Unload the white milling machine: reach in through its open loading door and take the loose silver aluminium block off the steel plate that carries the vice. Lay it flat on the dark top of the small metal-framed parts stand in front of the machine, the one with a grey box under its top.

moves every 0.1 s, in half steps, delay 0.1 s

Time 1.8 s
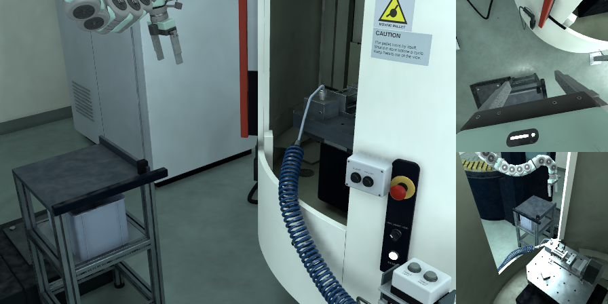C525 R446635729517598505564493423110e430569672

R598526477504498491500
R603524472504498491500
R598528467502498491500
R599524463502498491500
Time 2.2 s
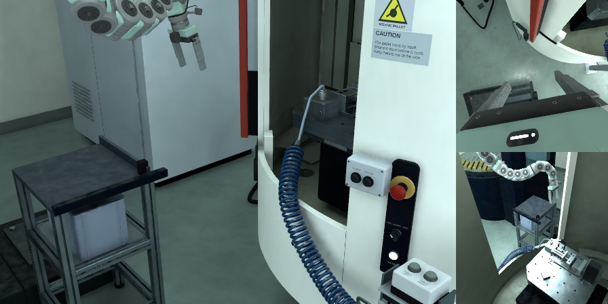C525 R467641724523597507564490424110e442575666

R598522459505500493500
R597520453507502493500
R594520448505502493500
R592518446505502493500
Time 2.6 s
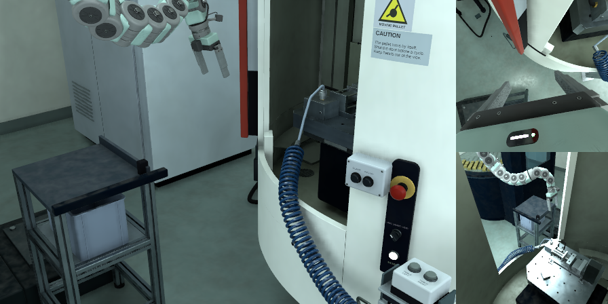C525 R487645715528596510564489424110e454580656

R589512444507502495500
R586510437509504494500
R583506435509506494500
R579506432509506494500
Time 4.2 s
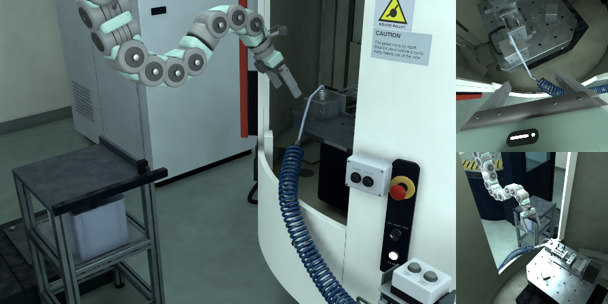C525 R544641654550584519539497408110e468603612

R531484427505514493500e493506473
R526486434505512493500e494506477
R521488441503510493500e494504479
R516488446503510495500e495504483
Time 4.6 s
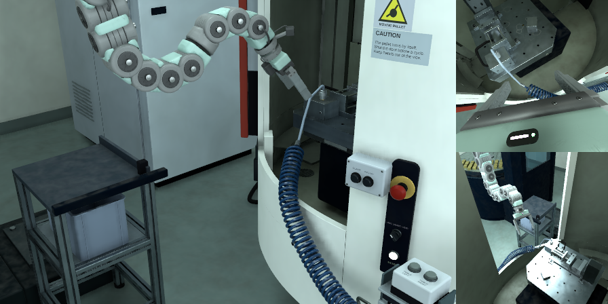C525 R551637639556581517531499405110e467605606

R514488455501510496500e497502486
R511490463501508496500e498502488
R509492472502506498500e499500492
R504496479
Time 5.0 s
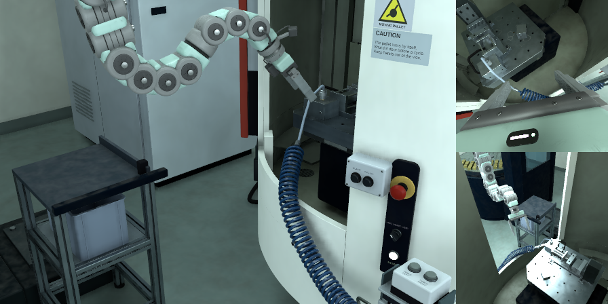C525 R553635630559579515525500403110e466605603

R504498489500502498500
hold
hold
hold
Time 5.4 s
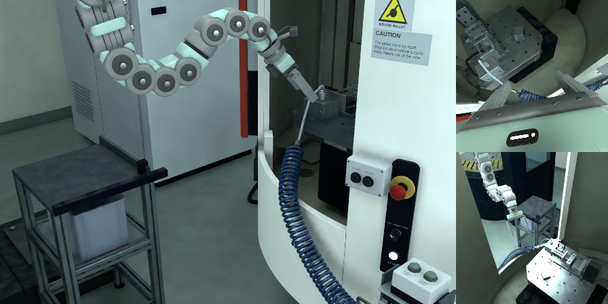C525 R554635628560579515524500403110e466605602

B502499500
B511496500
B525492500
B539487500
B548484500
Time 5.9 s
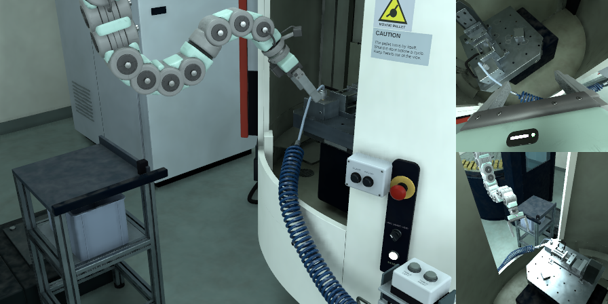C525 R559635630560579515524500403110e471606603

R502498500 B549483499
B545484499
B534488500
B520493500
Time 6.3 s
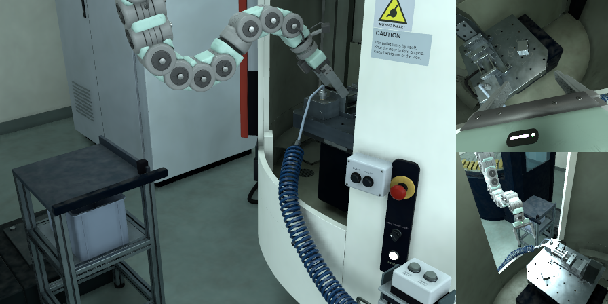C525 R580635637560579514523500403110e491605610

hold
hold
hold
hold
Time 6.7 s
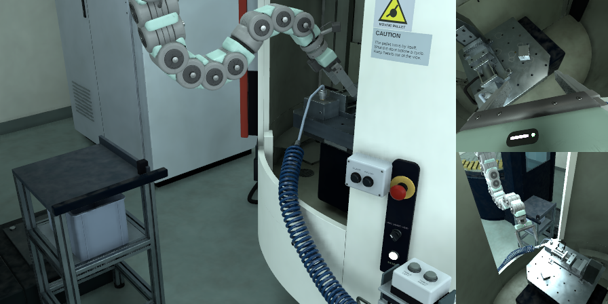C525 R585635638560579514523500403110e497605612

hold
hold
R500504500
R500516500e500516500
R500532500e500534500
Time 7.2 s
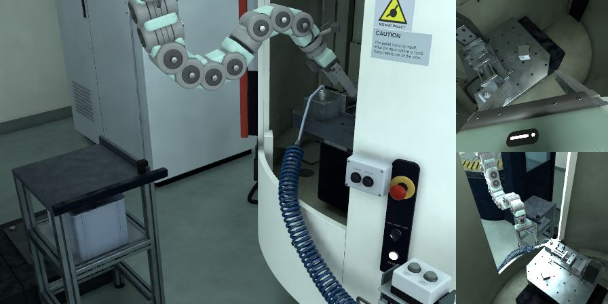C525 R585635638560579514523500403110e496606612

R500546500e500546500
R500554500e498550498
R500554500e496550499
R500546500e498546500
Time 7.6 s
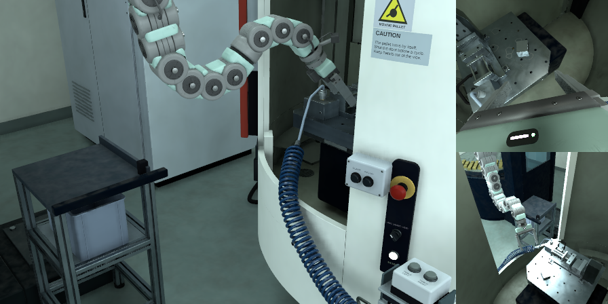C525 R585644638560579514523500403110e496614612

R500536500e502540500
R500524500e504532501
hold
hold
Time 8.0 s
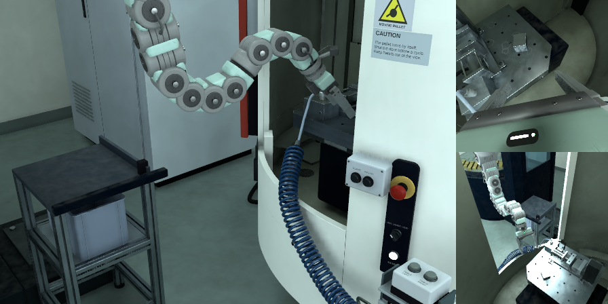C525 R584652638560579514523500403110e496623612

hold
hold
hold
R522502508500502500474
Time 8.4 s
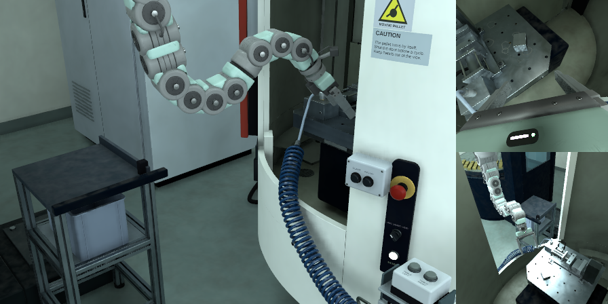C525 R585652638560579514523500403110e496623612

R544506518500504500500
R570506527500506498500
R584510533502508498500
R593508537501510496500
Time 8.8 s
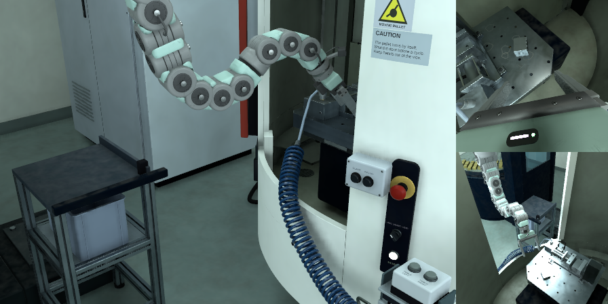C525 R593654641560579512521500402104e503621615

R593508539501510496500
R593508539501510496500
R590508536501508496500
R575506530501506496500
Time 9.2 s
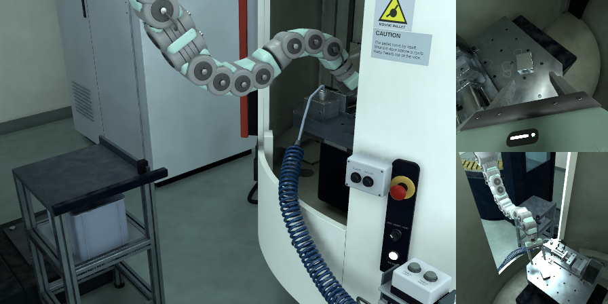C525 R613656649562578508513500401084e518615624

R555502524501504496500
R531502514
R516502507502502498500
R505502503
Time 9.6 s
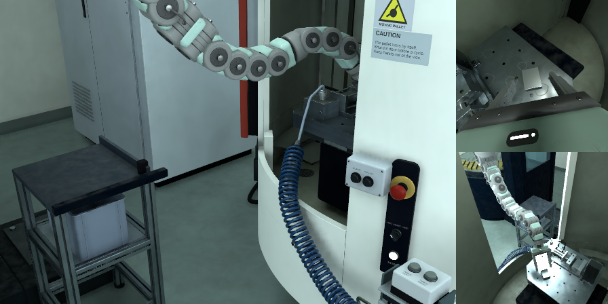C525 R625657654564577506510499400084e527608629

hold
hold
hold
R509514502500500500496
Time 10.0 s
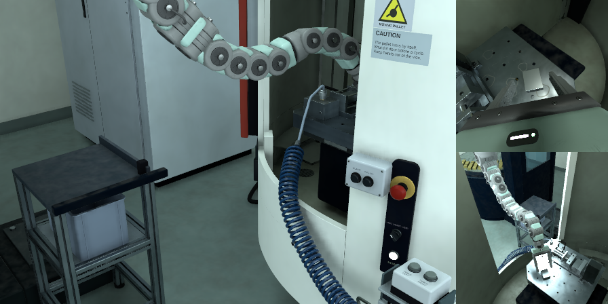C525 R626657654564576506509500400084e527608629

R515530503
R519540503
R519540503500500500483
R517532503
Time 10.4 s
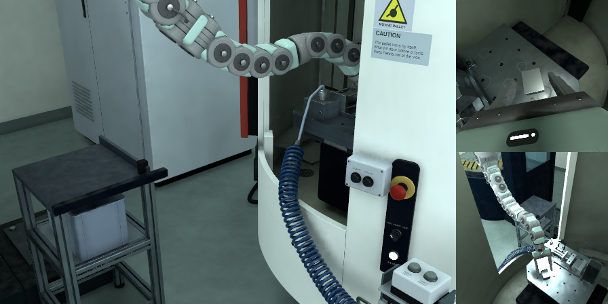C525 R629664655564576506509500400076e529608630

R510524500
R504514499
hold
hold
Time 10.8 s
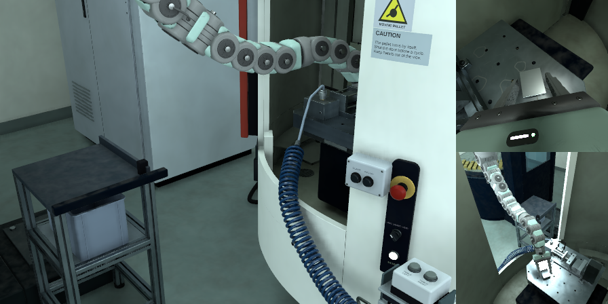C525 R631668655564577506509500400066e532607631

R500500500502500500460
R500500500500500500460
R500500498500500500460
R500500500500500500460
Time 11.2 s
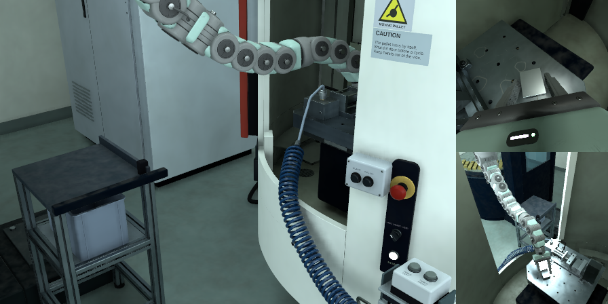C525 R631668655564577506509500400057e532608630

R500502498500500500460
R500502500500500500490
R500492500500500500490
R500472500500500500490
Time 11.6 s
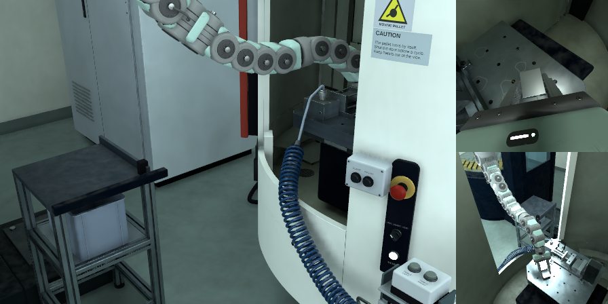C525 R631668655564576506509500400050e532608630

R493452497500498500500
R482444493500494500500
R472448491500492500500
R472456491500492500500
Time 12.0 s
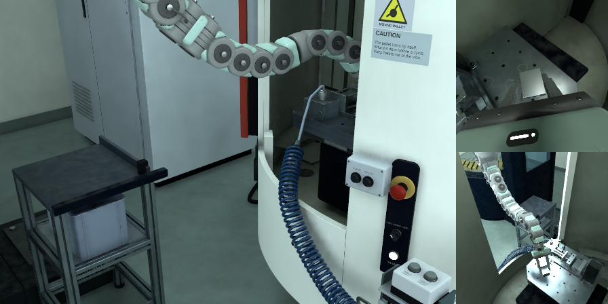C525 R627659654564577508512500401050e530607629

R479472496
R489486498500498500500
R496496501
hold
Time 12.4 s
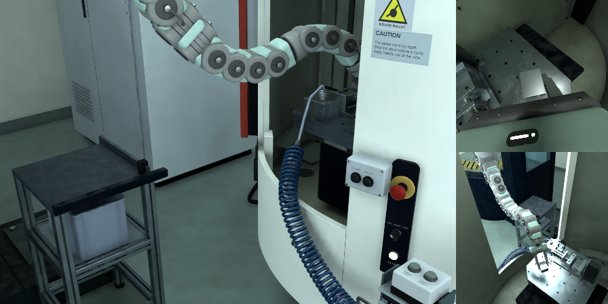C525 R624654653563577510515500401050e526609627

hold
B499500500
R500496500 B494503500
B485507500
B474511500
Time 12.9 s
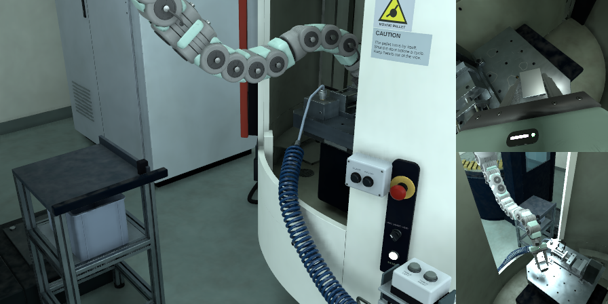C525 R622653653563577510515500401050e525609626

B464515500
B455519500
B449522499
B444524499
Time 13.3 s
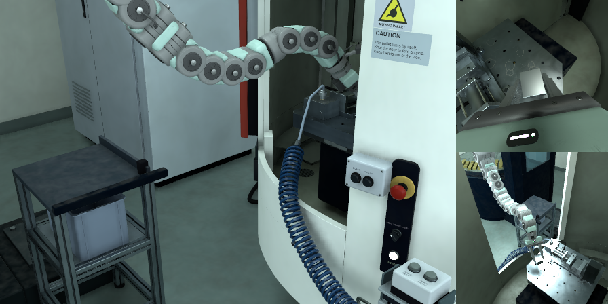C525 R604653648563577510515500401050e510609622

B441525500
B440526500
B442525500
B445524500
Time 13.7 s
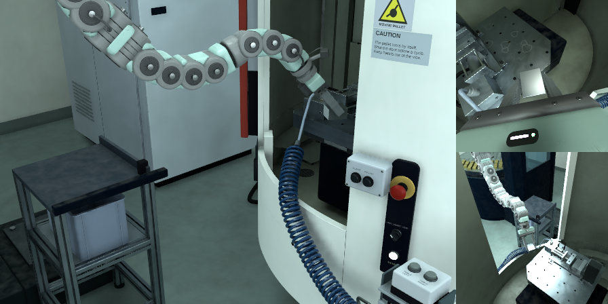C525 R577654641563577510515500401050e483609615

B450521500
B457518499
B466515499
B476511500
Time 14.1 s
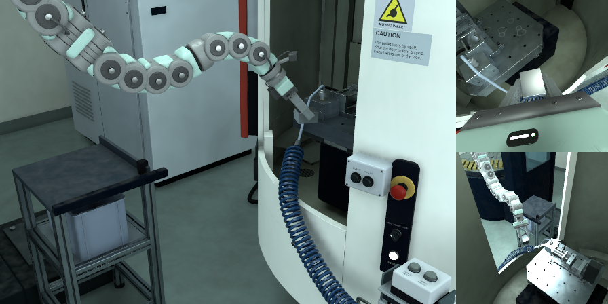C525 R555654635563577509515500401050e460609609

B486506500
hold
hold
hold
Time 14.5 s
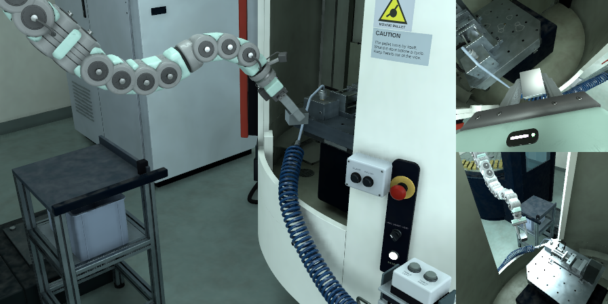C525 R550654634563577510514500401050e452609607

hold
hold
R476504513500494500500
R450510526500488500500
R423518542500480500500
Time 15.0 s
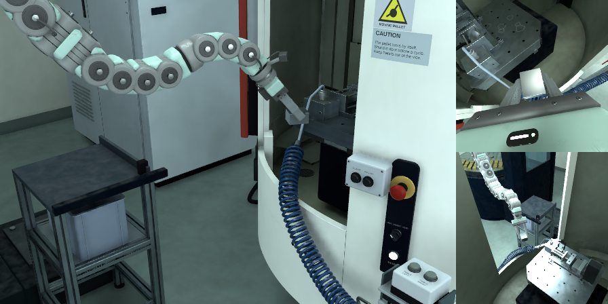C525 R549654634563577510516500401050e451609607

R410522550500476500500
R401524558500474500500
R400522562500472500500
R401520568500470500500
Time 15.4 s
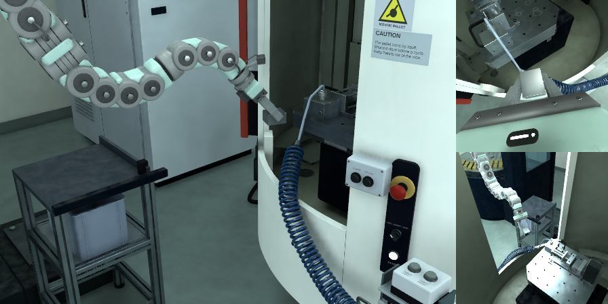C525 R530657644561576520531500405050e437618608

R404518570500468500500
R404516574500468500500
R405514576500468500500
R403516578500468500500
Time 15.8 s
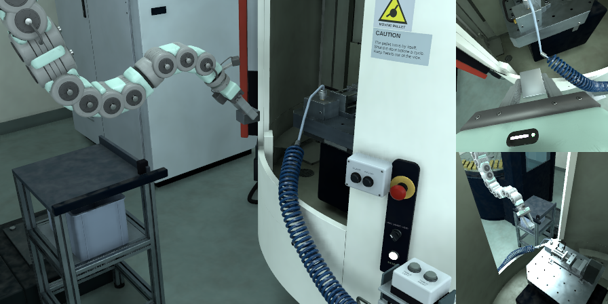C525 R510661658556576533551500414050e424624609

R407514579500466500500
R407512579500466502500
R407510577500468502500
R402512574500468500500
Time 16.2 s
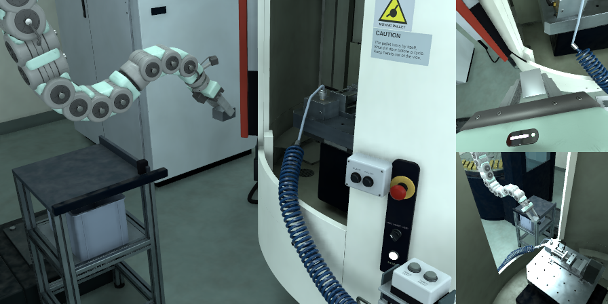C525 R491664674546576545570500428050e414627611

R402514570500466500500
R401516566500466500500
R398516563500466500500
R393518556500466500500
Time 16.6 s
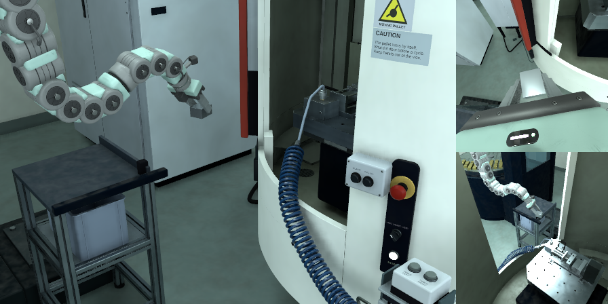C525 R470667689535576554585500447050e406629614

R391522548500466500500
R388524542500466502500
R387526536500466502500
R388524532500468502500
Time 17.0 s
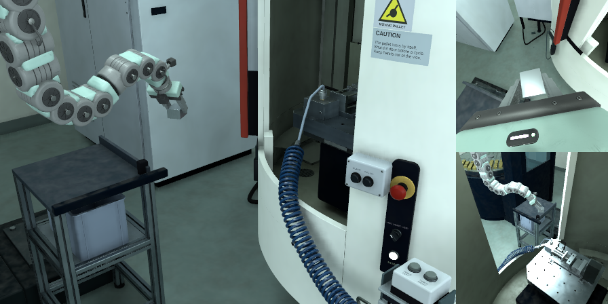C525 R448671700521577561595500469050e398631615

R387526526500468500500
R386528520500468500500
R382532513500468500500
R385532506500468502500
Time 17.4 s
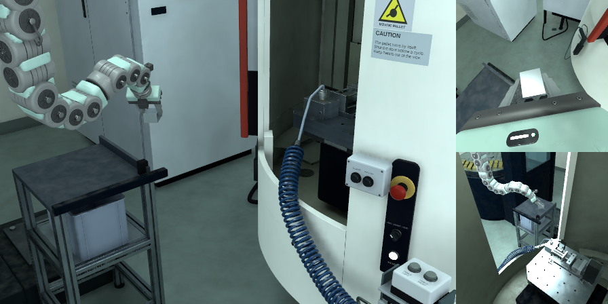C525 R424677705506577564600500492050e390634614

R384532502500468502500
R388532499502470500500
R385532498502470500500
R385534496500470500500
